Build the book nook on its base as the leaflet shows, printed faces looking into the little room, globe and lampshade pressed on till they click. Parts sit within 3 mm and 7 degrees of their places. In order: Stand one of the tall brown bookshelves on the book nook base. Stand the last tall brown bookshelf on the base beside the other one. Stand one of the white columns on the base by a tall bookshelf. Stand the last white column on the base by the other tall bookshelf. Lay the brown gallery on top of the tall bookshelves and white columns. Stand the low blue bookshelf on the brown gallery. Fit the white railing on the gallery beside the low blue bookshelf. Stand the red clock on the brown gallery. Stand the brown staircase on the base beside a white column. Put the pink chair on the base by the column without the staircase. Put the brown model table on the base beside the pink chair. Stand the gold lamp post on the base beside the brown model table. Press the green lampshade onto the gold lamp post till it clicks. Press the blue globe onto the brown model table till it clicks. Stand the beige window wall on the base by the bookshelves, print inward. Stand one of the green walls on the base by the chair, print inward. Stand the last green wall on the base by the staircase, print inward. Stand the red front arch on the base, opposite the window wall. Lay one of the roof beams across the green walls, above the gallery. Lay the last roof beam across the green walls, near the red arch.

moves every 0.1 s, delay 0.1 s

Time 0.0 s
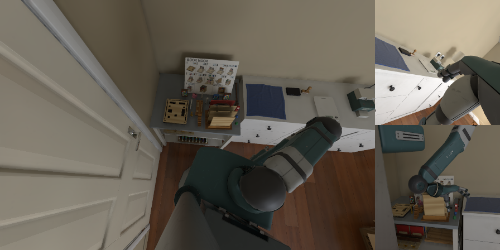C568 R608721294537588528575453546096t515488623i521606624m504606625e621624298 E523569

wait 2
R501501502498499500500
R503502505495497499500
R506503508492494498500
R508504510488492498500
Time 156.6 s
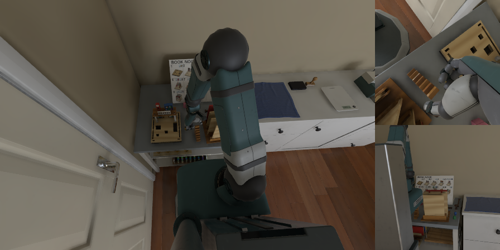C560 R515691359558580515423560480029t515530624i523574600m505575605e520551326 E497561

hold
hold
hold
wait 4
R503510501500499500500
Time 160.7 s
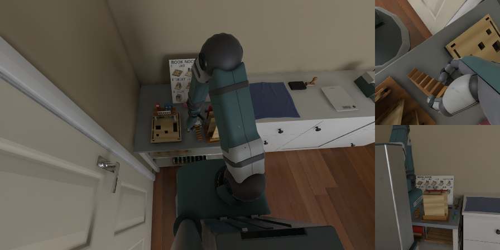C560 R517698360558580515423560480020t516541622i523575600m505577605e519557331 E497561

R487488495501498500500
R476488489501497500500
R466489486501496500500
R459491487501496500500
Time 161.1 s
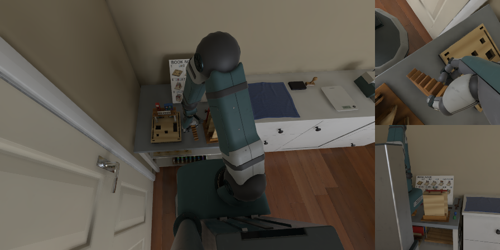C560 R509694357557580518423560478020t517541622i523575600m505577605e516554327 E497561

R457492492501497501500
R458492506501501501500
R461492520501506501500
R468494531501509501500
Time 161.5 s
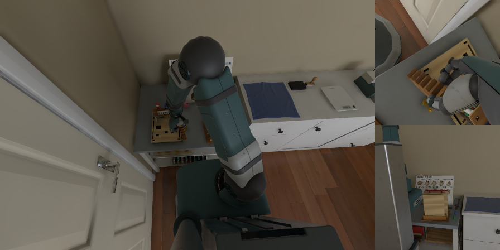C560 R491690357556580520423560478020t517541622i523575600m505577605e507553321 E497561

R476496535501510501500
R483499532501508501500
R487504525501506501500
R492509515501504501500
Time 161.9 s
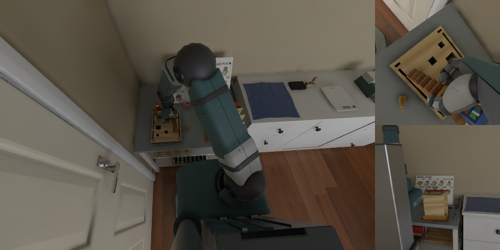C560 R481689370557581513420559489020t517541622i523575600m505577605e504558325 E497561

R496512506
R500508502
hold
hold
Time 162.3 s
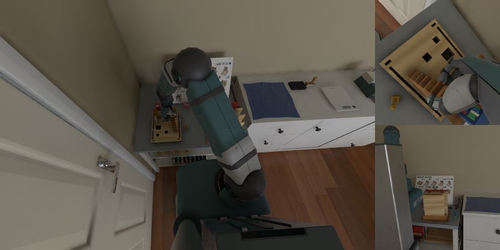C560 R480693373557581512419558491020t517541622i523575600m505577605e502563328 E497561

hold
R499501500500499500500
R499503501
R499503501500499500500
R500503500
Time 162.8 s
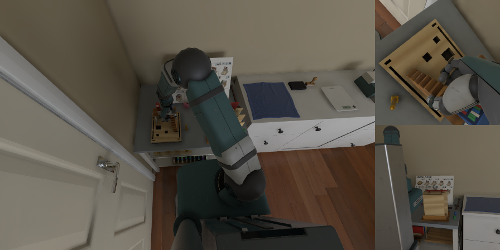C560 R479693373557581512419558491020t517541622i523575600m505577605e502564328 E497561

R500503500
R500503500
R499502499
R499502498500499500500
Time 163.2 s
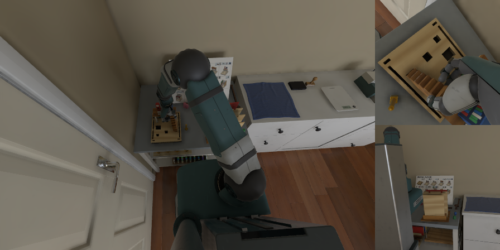C560 R479695373557581513419558490020t517541622i523575600m505577605e502565329 E497561

R499503498
R500503499
R500503500
R500503500
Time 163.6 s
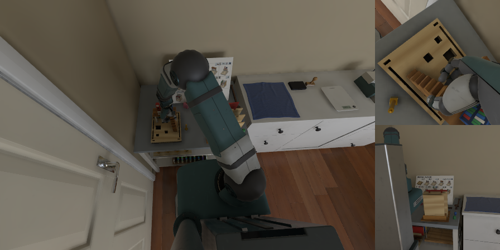C560 R479696373557581513419558490019t517541622i523575600m505576605e501565329 E497561

hold
hold
hold
R501502500
R502504501
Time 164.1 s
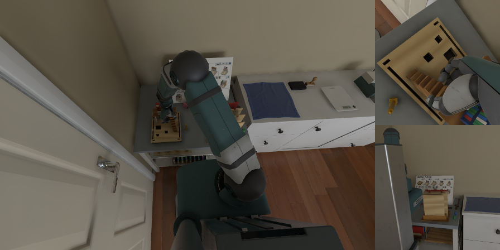C560 R479697373557581513419558490019t517541622i523575600m505576605e501566329 E497561

R503504502500501500500
R504504501
R504505501500501500500
R504505501
